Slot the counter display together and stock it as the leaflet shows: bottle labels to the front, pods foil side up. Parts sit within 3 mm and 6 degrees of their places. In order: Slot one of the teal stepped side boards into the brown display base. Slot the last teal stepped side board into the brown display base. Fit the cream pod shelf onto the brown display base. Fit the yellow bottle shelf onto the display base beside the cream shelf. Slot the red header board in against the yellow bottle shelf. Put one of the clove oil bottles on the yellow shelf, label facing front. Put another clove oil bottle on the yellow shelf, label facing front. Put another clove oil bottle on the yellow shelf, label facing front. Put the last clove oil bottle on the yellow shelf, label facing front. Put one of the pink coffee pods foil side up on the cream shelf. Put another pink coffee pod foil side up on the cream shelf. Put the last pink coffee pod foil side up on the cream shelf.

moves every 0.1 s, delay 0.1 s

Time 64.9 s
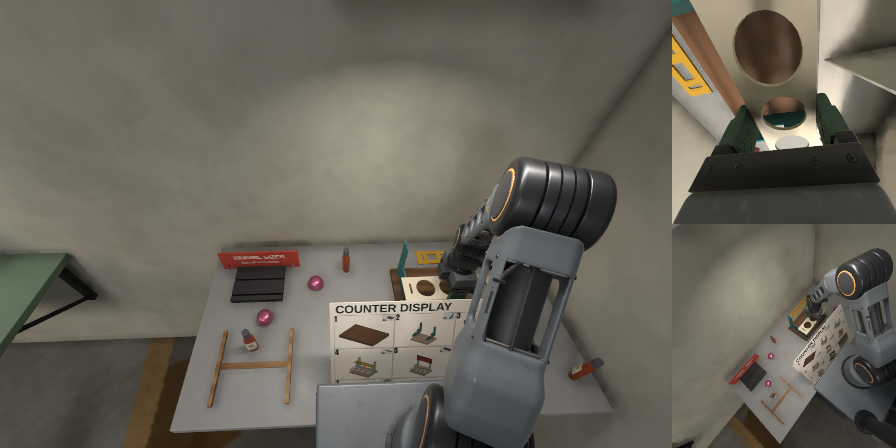C547 R576681353500600498503498400071e560563311

R500517500
R500506500
hold
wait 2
R500501500
R500501501499500500500
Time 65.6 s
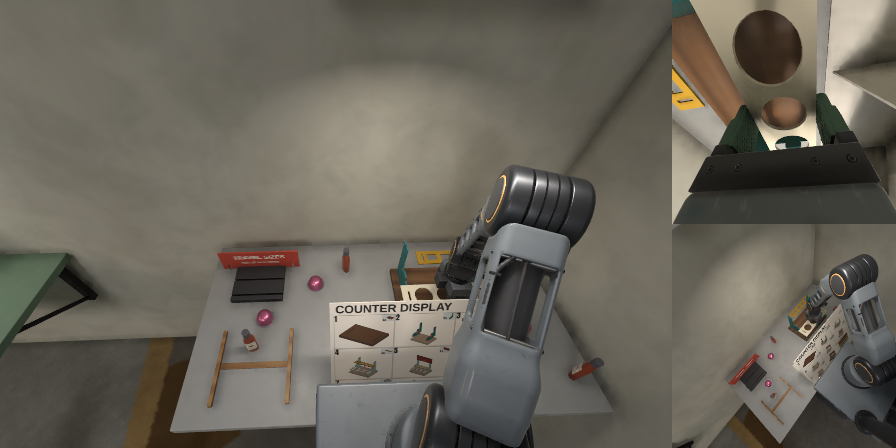C547 R578692353500600499503499400071e562568316

R500502502
R500504502
R500505501
R500506500
R500506499
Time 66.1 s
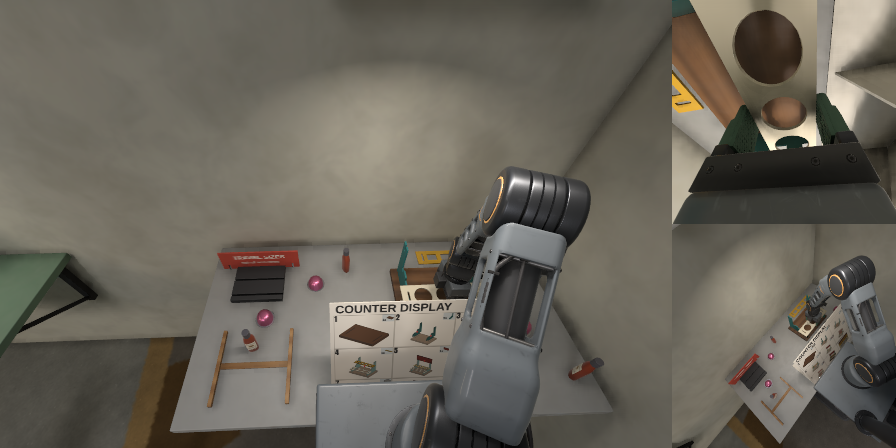C547 R578693354500600498503498400071e562570317

R500505500
R500503500
hold
R500501500
R500502500
